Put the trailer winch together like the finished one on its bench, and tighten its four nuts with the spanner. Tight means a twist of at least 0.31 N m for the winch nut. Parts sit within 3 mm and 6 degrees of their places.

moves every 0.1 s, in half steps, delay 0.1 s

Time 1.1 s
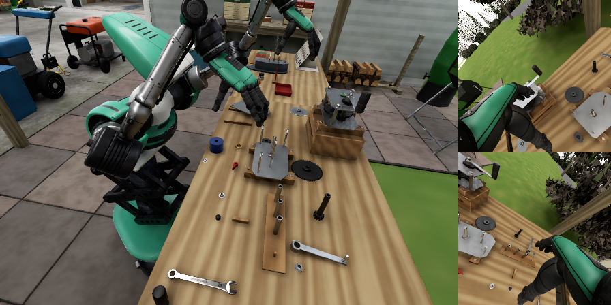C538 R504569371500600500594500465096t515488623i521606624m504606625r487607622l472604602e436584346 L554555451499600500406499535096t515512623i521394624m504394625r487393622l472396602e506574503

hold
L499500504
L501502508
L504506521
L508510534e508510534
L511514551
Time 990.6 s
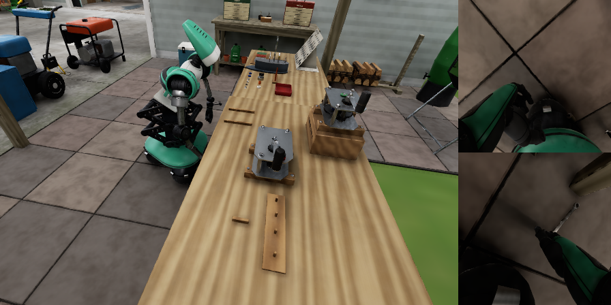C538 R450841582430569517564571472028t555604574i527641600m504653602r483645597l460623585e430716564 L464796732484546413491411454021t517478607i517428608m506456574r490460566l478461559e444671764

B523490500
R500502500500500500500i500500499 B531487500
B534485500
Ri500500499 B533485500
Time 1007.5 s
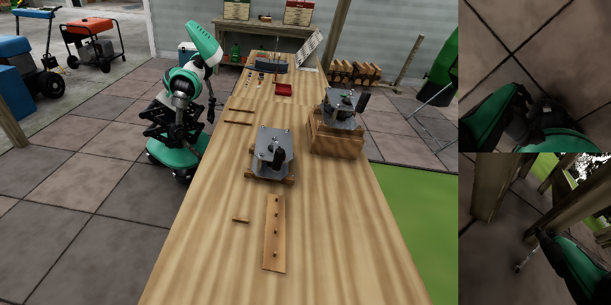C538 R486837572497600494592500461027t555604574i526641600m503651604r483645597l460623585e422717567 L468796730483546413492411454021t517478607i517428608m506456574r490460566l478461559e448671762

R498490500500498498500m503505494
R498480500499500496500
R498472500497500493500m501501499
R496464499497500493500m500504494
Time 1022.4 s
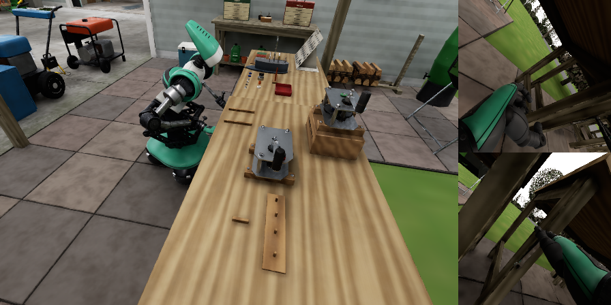C538 R494734573554581475574441468028t555604574i526641600m504653603r483645597l460623585e391682537 L511740681494507400402480505029t516483607i516423608m506456574r490460566l478461559e429681753

Rm501502497
Rm501502497
hold
Rm500501499
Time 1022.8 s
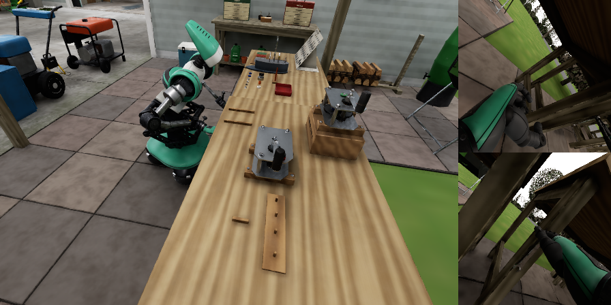C538 R494734573554581475574441468028t555604574i526641600m505654601r483645597l460623585e391682537 L511740681494507400402480505029t516483607i516423608m506456574r490460566l478461559e429681753

hold
hold
Rm499500500
hold
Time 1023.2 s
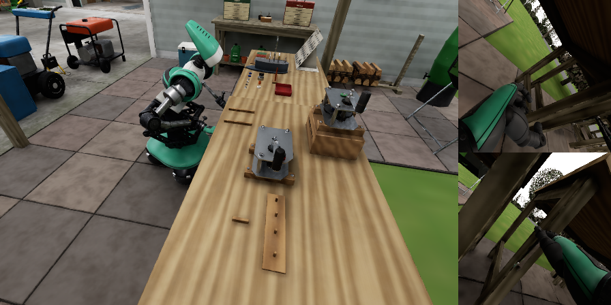C538 R494734573554581475574441468028t555604574i526641600m505654601r483645597l460623585e391682537 L511740681494507400402480505029t516483607i516423608m506456574r490460566l478461559e429681753

Ri500499500 L500500500500500502500
Rm500500499 L501504492499500504500
L501512482499502508500
Ri501505494 L501520470500504512500e515516497
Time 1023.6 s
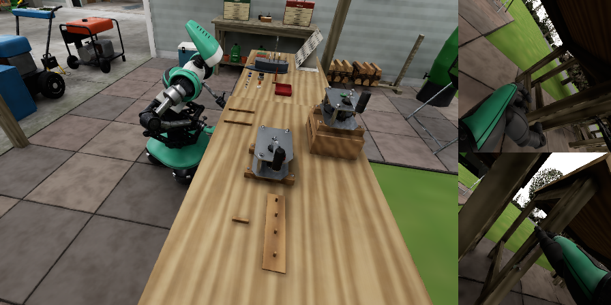C538 R494734573554581475574441468026t555604574i526638604m504653602r483645597l460623585e391682537 L511741680494506400403478505029t516483607i516423608m506456574r490460566l478461559e429681753

Rm501500500 L501526460501504518500
L502530447502504523500e525524495
Ri500504495 L503534440504506525500
L504538434503506527500e540528493
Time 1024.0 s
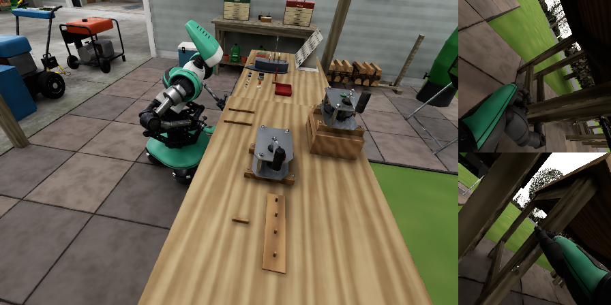C538 R494734573554581475574441468027t555604574i527640601m505652603r483645597l460623585e391682537 L511747671490505401407465508029t516483607i516423608m506456574r490460566l478461559e434685752

Rm499501499 L505542430507504528500
L505542428509502528500e550528491
L507542430511500526500
Rm500501499 L510538435514496523500e563520491
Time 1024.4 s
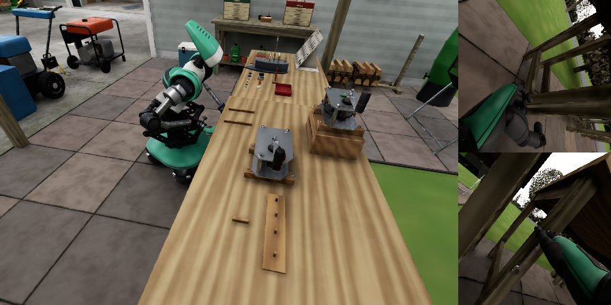C538 R494734573554581475574441468027t555604574i526641600m504652603r483645597l460623585e391682537 L512755656486506401416447509029t516483607i516423608m506456574r490460566l478461559e443692750

Rm500502499 L515534442515494517500
L519528451514492513500
Rm500502497 L524522460511488508500
Rm500503496 L526516470510486502500e568498494
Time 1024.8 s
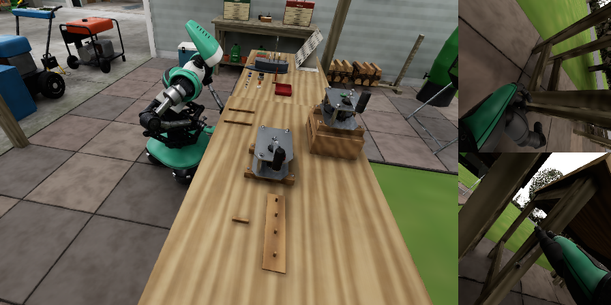C538 R494734573553581475574441468028t555604574i526641600m504653603r483645597l460623585e391682537 L516763643491514401422437499029t516483607i516423608m506456574r490460566l478461559e460696748

Rm500503497 L524514480510486492500e566494494
L521512494510490479500e564488495
Rm500502497 L512510502508494467500e554488494
Rm500503496 L501504506504498458500e544492492
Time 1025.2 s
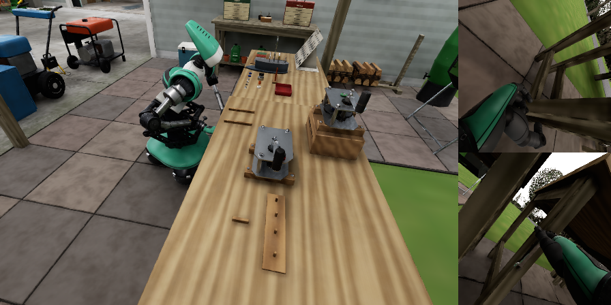C538 R494734573554581475574441468028t555604574i526641600m504654601r483645597l460623585e391682537 L521765641499520402417445489029t516483607i516423608m506456574r490460566l478461559e470695746

Rm500502497 L487494506498504455500e538494493
L475482504492510456500e534492494
L465472502487516459500e529492495
Rm501499500 L459468503482520464500e525490495
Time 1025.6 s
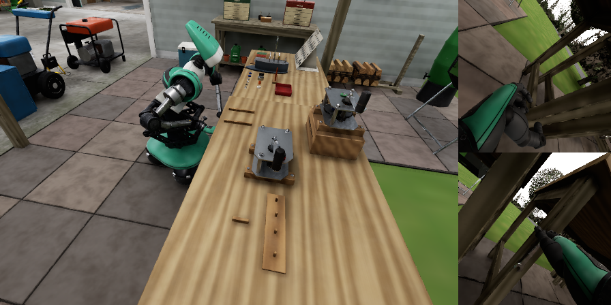C538 R494734573554581475574441468029t555604574i526641600m504655600r483645597l460623585e391682537 L518763642502517401404473494029t516483607i516423608m506456574r490460566l478461559e478693745

L453468503481522470500e523492496
L452470505482522476500
Rm500502498 L456476508483522483500e517494497
L464480510486518487500
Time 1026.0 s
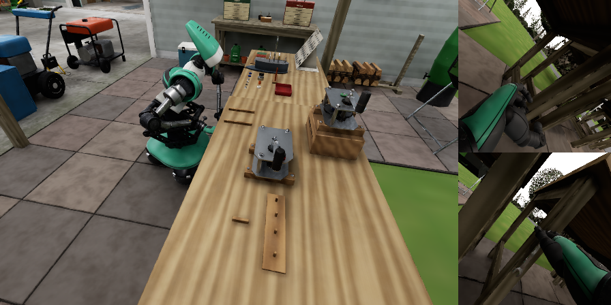C538 R494734573554581475574441468028t555604574i526641600m505653601r483645597l460623585e391682537 L508757643489506401401493510029t516483607i516423608m506456574r490460566l478461559e482691745

L472486507489514492500
L481492505493508495500e509498498
Rm499499501 L494496501496504497500
L500498500
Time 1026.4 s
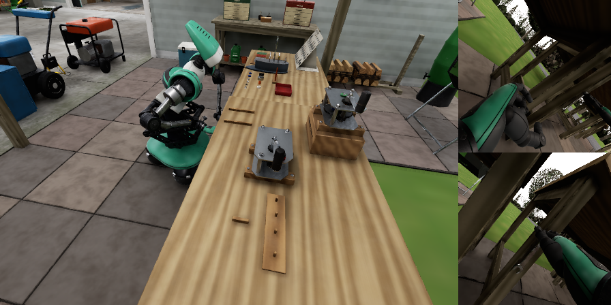C538 R494734573554581475574441468029t555604574i526641600m505654600r483645597l460623585e391682537 L503754644481500402402500519029t516483607i516423608m506456574r490460566l478461559e485690744

Ri500499500m499499502
Rm500499502
Ri500503496 L500500500
Ri501505494m500501499
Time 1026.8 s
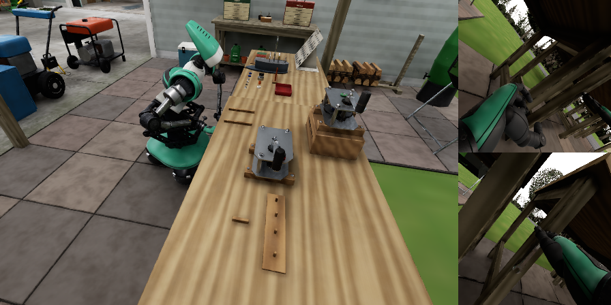C538 R494734573554581475574441468026t555604574i526638603m504652604r483645597l460623585e391682537 L503754644481500402402500519029t516483607i516423608m506456574r490460566l478461559e485690744

hold
hold
Rm500502498
hold
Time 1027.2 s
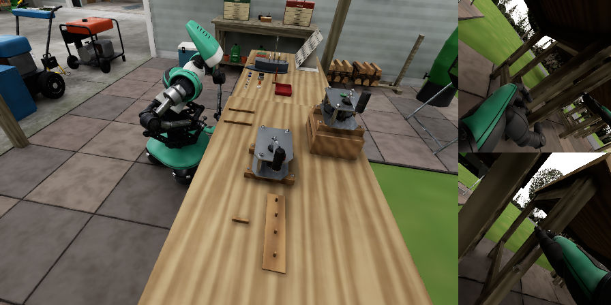C538 R494734573554581475574441468027t555604574i527640601m504653603r483645597l460623585e391682537 L503754644481500402402500519029t516483607i516423608m506456574r490460566l478461559e485690744

Ri500503496
Rm500502497
hold
hold
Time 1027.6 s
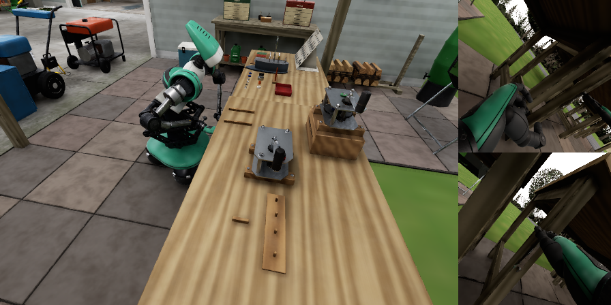C538 R494734573554581475574441468028t555604574i526640601m504654602r483645597l460623585e391682537 L503754644481500402402500519029t516483607i516423608m506456574r490460566l478461559e485690744

Rm500500499
hold
Rm501500500
Rm501500501
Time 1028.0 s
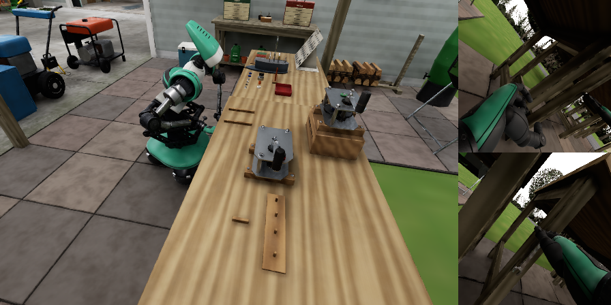C538 R494734573554581475574441468028t555604574i526640601m504653601r483645597l460623585e391682537 L503754644481500402402500519029t516483607i516423608m506456574r490460566l478461559e485690744

hold
Rm500501500
hold
Rm499502498
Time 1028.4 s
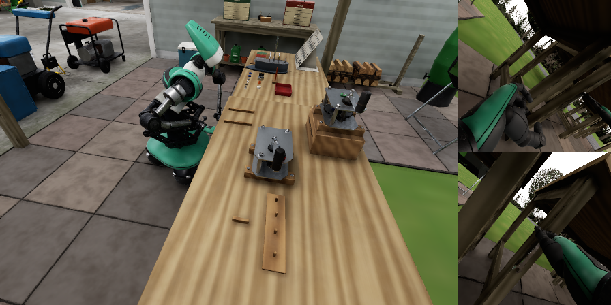C538 R494734573554581475574441468028t555604574i526640601m505653603r483645597l460623585e391682537 L503754644481500402402500519029t516483607i516423608m506456574r490460566l478461559e485690744

Rm499499501
hold
hold
Rm500501498
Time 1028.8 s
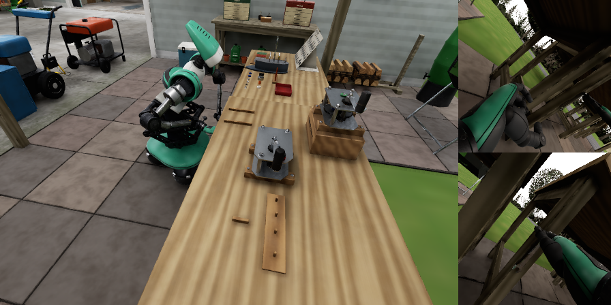C538 R494734573554581475574441468027t555604574i526640601m504651605r483645597l460623585e391682537 L503754644481500402402500519029t516483607i516423608m506456574r490460566l478461559e485690744

Rm500502496
Rm500503496
Rm500503496
Rm500503496
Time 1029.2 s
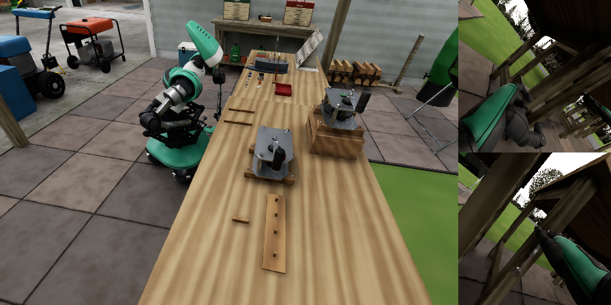C538 R494734573554581475574441468028t555604574i526641601m504653602r483645597l460623585e391682537 L503754644481500402402500519029t516483607i516423608m506456574r490460566l478461559e485690744

Rm500501498
Rm500503497
Rm500504496
Rm500503497
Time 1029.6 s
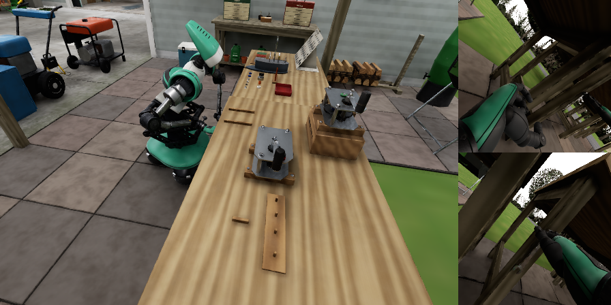C538 R494734573554581475574441468029t555604574i526641601m504655599r483645597l460623585e391682537 L503754644481500402402500519029t516483607i516423608m506456574r490460566l478461559e485690744

Rm501500500
Rm501499502
Rm500498502
Rm500499502
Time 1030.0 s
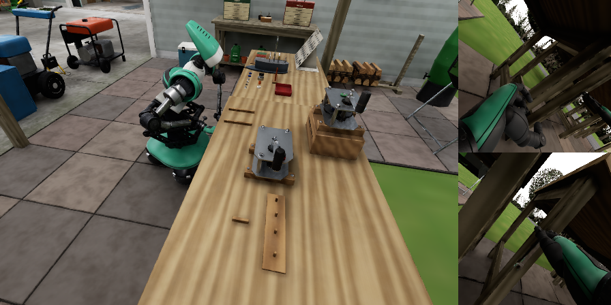C538 R494734573554581475574441468029t555604574i526641601m505655600r483645597l460623585e391682537 L503754644481500402402500519029t516483607i516423608m506456574r490460566l478461559e485690744

Rm499500500
Rm499500500
Rm500497503
Rm500501497
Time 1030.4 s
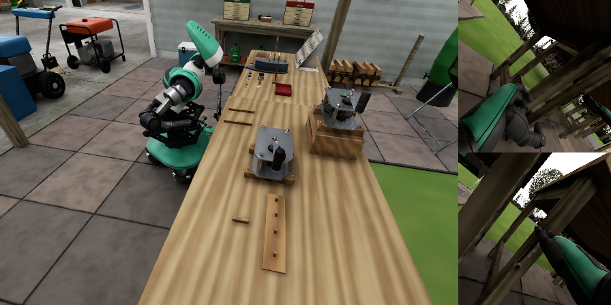C538 R494734573554581475574441468027t555604574i526641601m504651605r483645597l460623585e391682537 L503754644481500402402500519029t516483607i516423608m506456574r490460566l478461559e485690744

Rm500504494 Lt500502503i500497505m500500504
Rm500506492 Lt501508511i501489513m499496520
Rm500505492 Lt502518516i502479516m498481540
Rm500505492 Lt500524512i504480510m499451544
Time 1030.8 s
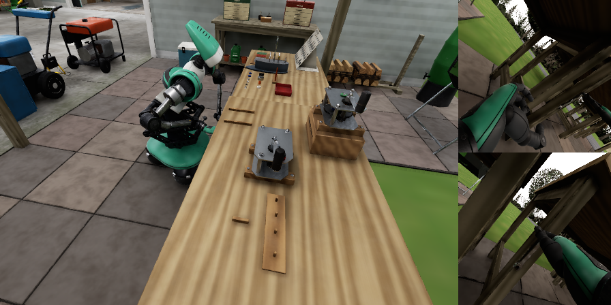C538 R494734573554581475574441468027t555604574i526641601m504651606r483645597l460623585e391682537 L503754644481500402402500519047t518492619i517409622m505452597r490460566l478461559e485690744

Rm500504492 Lt499520504i506486502m500450528
Rm500504492 Lt498510500i505493500m502459509
Rm500500496 Lt498504499m502480500
Rm500504493
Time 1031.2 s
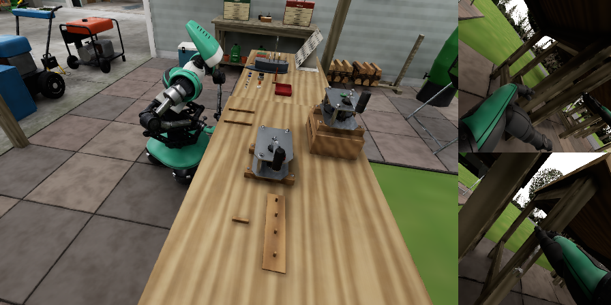C538 R494734573554581475574441468028t555604574i526641601m504653600r483645597l460623585e391682537 L503754644481500402402500519096t516512623i523394624m506399626r490460566l478461559e485690744

Rm500502497 Li501500500m500497500
Rm500502499
Rm500500501
Rm500500501
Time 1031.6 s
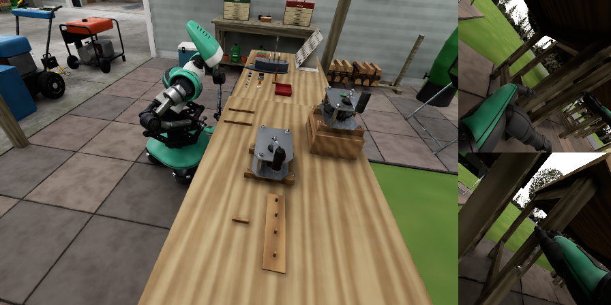C538 R494734573554581475574441468029t555604574i526641600m504655598r483645597l460623585e391682537 L503754644481500402402500519096t515512623i524395625m506394625r490460566l478461559e485690744

Rm500500501
Rm500500501
Rm500500501
hold
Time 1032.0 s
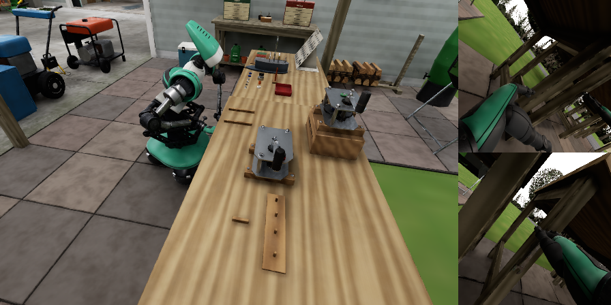C538 R494734573554581475574441468028t555604574i526641600m504654600r483645597l460623585e391682537 L503754644481500402402500519096t515512623i524395625m506394625r490460566l478461559e485690744

Rm500500501
Rm500501499
Rm501500501
Rm501500500
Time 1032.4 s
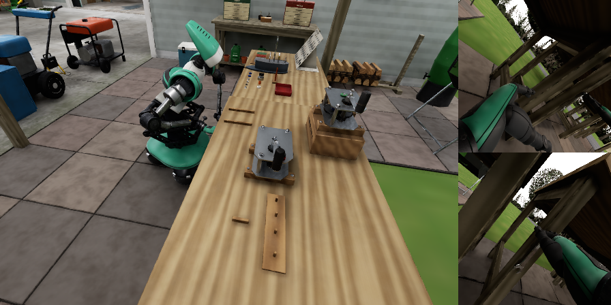C538 R494734573554581475574441468028t555604574i526641600m504653601r483645597l460623585e391682537 L503754644481500402402500519096t515512623i524395625m506394625r490460566l478461559e485690744

hold
Rm500501499
Lt500499501i499500500m500501500
Ri500499500m499501498 L499498496i499500500
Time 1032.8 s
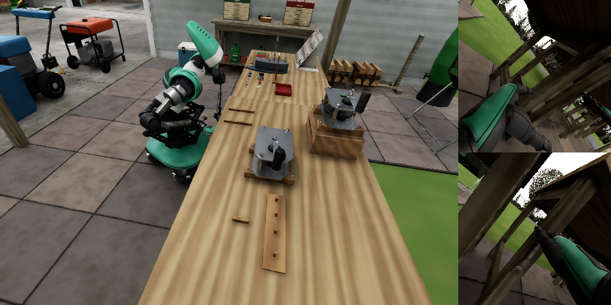C538 R494734573554581475574441468028t555604574i526641600m505653603r483645597l460623585e391682537 L503754644481500402402500519096t515512623i524395625m506394625r490460566l478461559e485690744

Rm499501498 L498496489t500496502i500503501m500503500
Ri500503496 L496492477500498500500t500493502i501502501m500501500
Rm500501499 L494488466500496500500t500485503i500505502m500504501r500499498l501500498
L490484453500496500500t500497500i500503500m500505500r500499500l501500500
